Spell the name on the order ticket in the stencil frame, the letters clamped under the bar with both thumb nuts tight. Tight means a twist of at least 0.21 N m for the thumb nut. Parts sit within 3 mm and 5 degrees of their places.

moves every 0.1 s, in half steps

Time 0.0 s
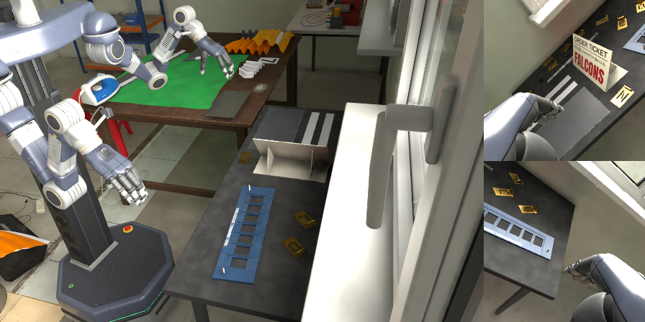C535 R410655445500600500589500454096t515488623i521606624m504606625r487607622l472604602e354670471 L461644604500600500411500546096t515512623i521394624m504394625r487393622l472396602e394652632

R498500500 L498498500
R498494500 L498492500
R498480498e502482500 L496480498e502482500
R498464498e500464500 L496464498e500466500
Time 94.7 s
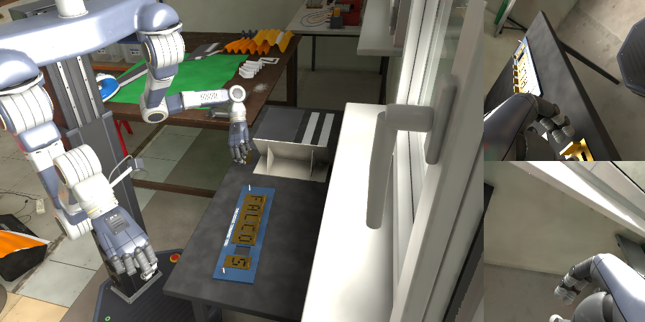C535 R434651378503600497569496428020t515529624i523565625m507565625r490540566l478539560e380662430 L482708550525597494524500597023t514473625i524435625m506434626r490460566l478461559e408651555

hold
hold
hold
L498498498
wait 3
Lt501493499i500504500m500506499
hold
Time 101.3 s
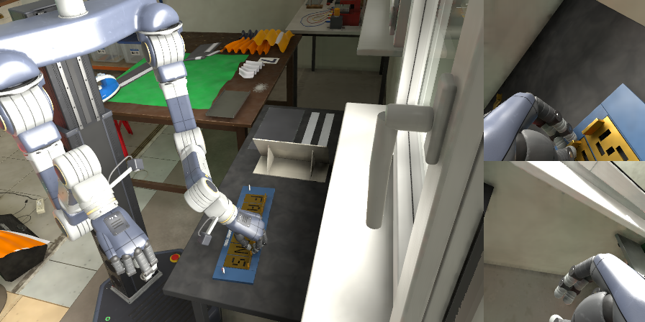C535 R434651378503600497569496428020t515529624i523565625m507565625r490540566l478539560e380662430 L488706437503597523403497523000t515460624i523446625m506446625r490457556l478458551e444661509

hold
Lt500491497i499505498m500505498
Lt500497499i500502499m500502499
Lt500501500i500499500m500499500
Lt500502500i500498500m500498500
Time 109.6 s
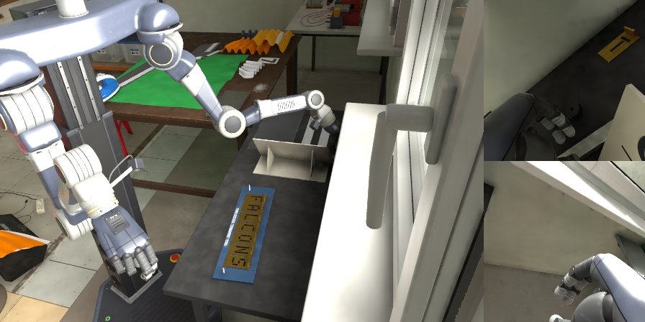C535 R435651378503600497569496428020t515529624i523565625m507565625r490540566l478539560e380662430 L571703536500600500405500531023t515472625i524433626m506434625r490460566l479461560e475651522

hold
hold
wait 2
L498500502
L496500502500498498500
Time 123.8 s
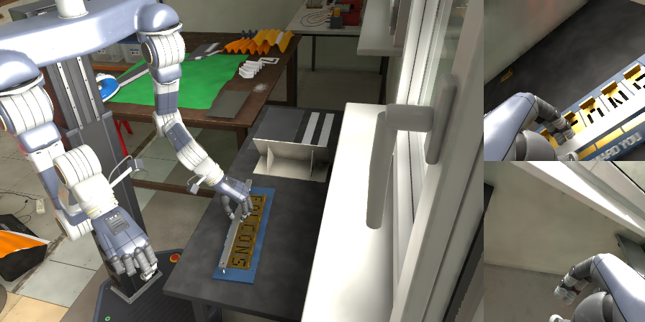C535 R434651378503600497569496428020t515529624i523565625m507565625r490540566l478539560e380662429 L479701463502600499402502521013t515468624i523440626m507440626r490457556l478458551e421660542

hold
hold
hold
L498500502500500498500
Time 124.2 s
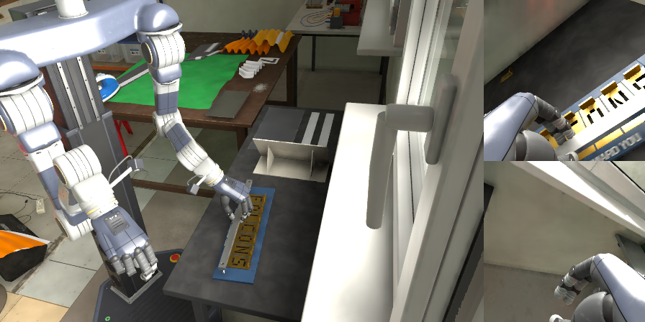C535 R434651378503600497569496428020t515529624i523565625m507565625r490540566l478539560e380662429 L479701463502600499402502521013t515468624i523440626m507440626r490457556l478458551e421660542

L498502502
L498504500
hold
L500500502
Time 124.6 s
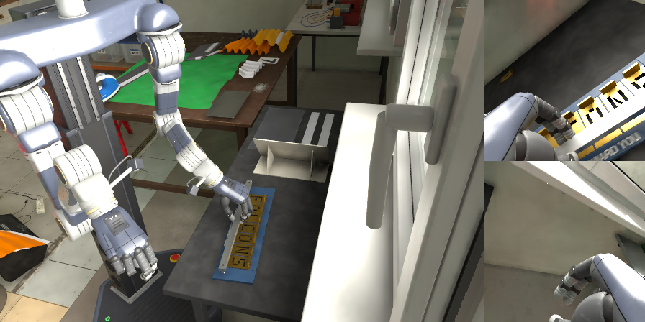C535 R434651378503600497569496428020t515529624i523565625m507565625r490540566l478539560e380662429 L479702463503600499402503521013t515468624i523440626m507440626r490457556l478458551e421660542

L500500502
L498502502
hold
L498502502
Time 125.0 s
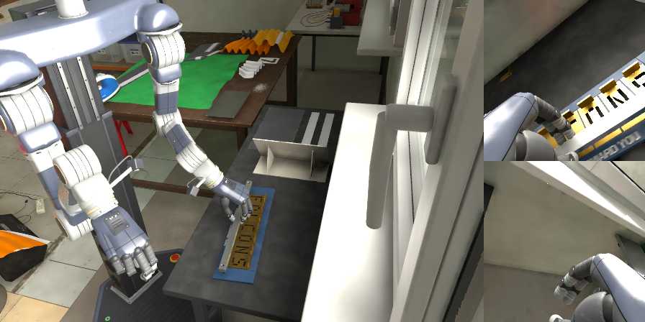C535 R434651378503600497569496428020t515529624i523565625m507565625r490540566l478539560e380662429 L479702463503600499402503521013t515468624i523440626m507440626r490457556l478458551e421660543

hold
L500500500
L500500500
hold
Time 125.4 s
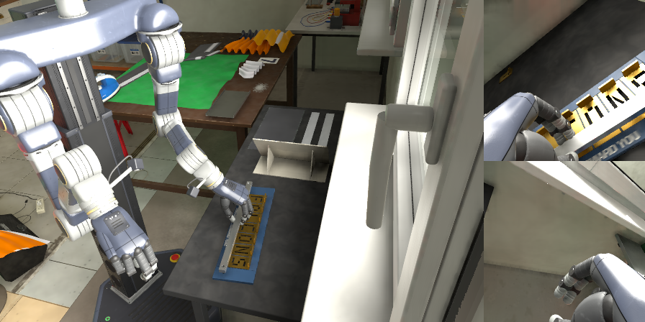C535 R434651378503600497569496428020t515529624i523565625m507565625r490540566l478539560e380662429 L479703463503600499402503521013t515468624i523440626m507440626r490457556l478458551e421660542

L498502502
hold
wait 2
L500498500
L500502500
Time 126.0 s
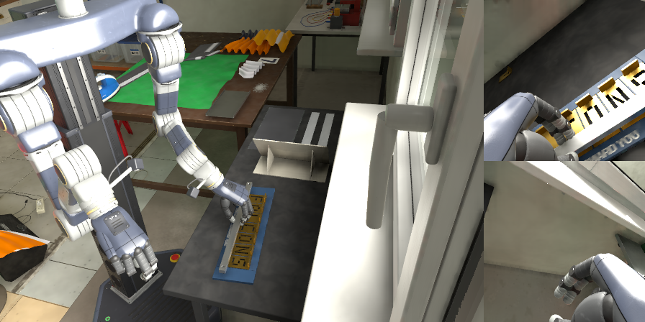C535 R434651378503600497569496428020t515529624i523565625m507565625r490540566l478539560e380662429 L479704463503600499402503521013t515468624i523440626m507440626r490457556l478458551e421660543

L500506502
L498508502t502483495i500508497
L498508502
L498506500
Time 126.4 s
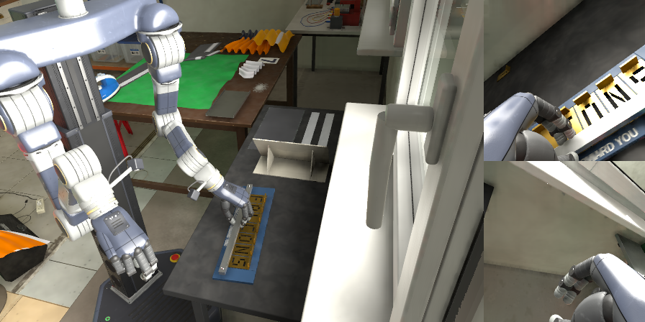C535 R434651378503600497569496428020t515529624i523565625m507565625r490540566l478539560e380662429 L479706463503600499402503521013t515468624i524440626m507440626r490457556l478458551e421660543

L500504500
L500502500
L500500502
L498500502
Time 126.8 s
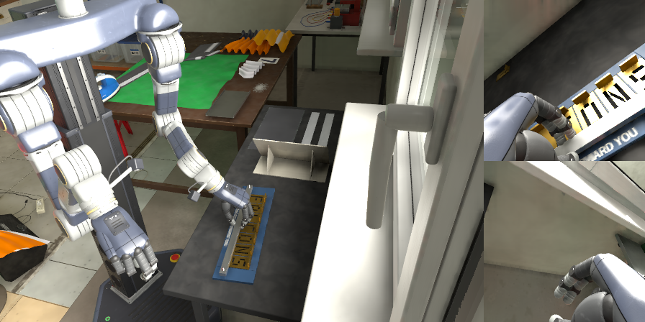C535 R434651378503600497569496428020t515529624i523565625m507565625r490540566l478539560e380662429 L479707463503600499402503521013t515468624i525440626m507440626r490457556l478458551e421660543

L498502502
hold
hold
R490514510 Lt502486496i499506498m499507497
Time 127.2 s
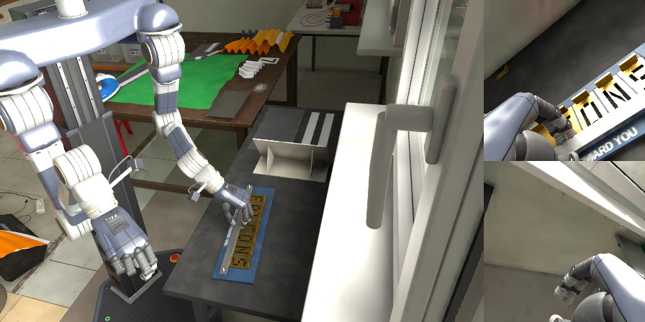C535 R434652378503600497569496428020t515529624i523565625m507565625r490540566l478539560e380662429 L479707463503600499402503521013t515468624i525440626m507440626r490457556l478458551e421659543

R480530518 Lt501495499i500502499m499503499
R470548528 Lt500501500i500499500m500499500
R464558532 Lt500502500i500498500m500498500
R468550528500500498500 Lt500503500i500497500m501497500
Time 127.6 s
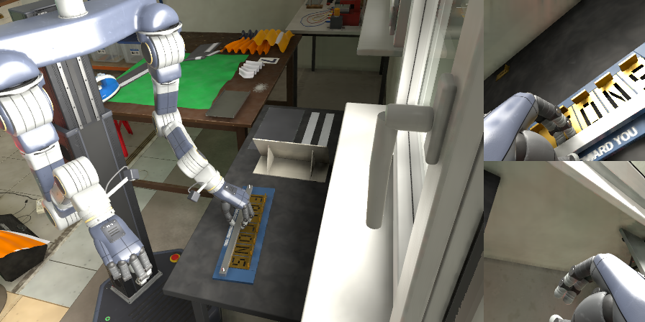C535 R429661383503600497569496428020t515529624i523565625m507565625r490540566l478539560e368664441 L479707463503600499402503521016t515470625i525438626m507438626r490457556l478458551e421660543

R476532520 L500496502t500504500i500496500m500496500
R488516510 L500482502t500507500i499492500m500492500r500500503l500502504
R496504504 L500462502t500505500r500501504l500501503
L498432500i499496500r500502507l501502506
